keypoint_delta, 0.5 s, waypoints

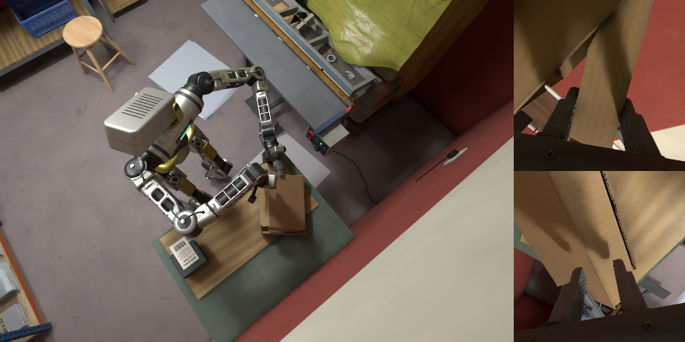R 39 1202 348, 21 97 6, -97 20 16, 32. L 87 1274 417, 17 11 -98, 53 -85 0, 45. Base. Camera 2233, 0 95 33, 100 0 0

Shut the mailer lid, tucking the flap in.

R518495501492504491481501477 L500499500497506500502498500 B500500500
